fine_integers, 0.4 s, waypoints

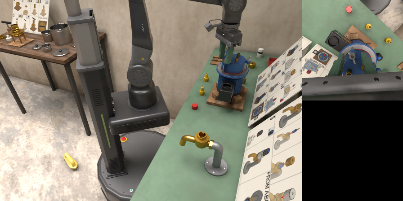R 398 -156 990, 0 0 -100, -10 99 0, 39. Base. Camera -49 -948 1459, 12 78 -61, 98 -20 -6
39822,-15586,98993,1633,-31366,39,3910,0,0,0

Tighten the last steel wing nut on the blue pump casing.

39817,-15589,99015,15344,-27408,25,3910,0,5,3
